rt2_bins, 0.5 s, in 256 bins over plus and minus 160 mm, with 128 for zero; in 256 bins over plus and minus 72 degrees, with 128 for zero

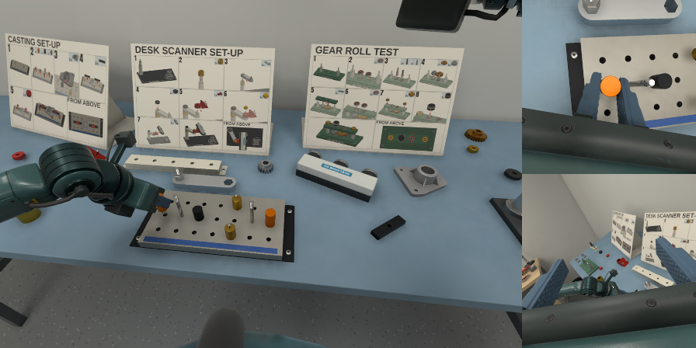R 370 -86 473, 71 70 -7, 68 -70 -22, 110. L 502 162 71, 46 -27 -85, -49 -87 1, 20. Base. Camera 112 -10 481, 73 -9 -67, -12 -99 0

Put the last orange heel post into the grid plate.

0 128 128 128 128 128 128 0 127 128 123 128 128 128 254 128 128 128
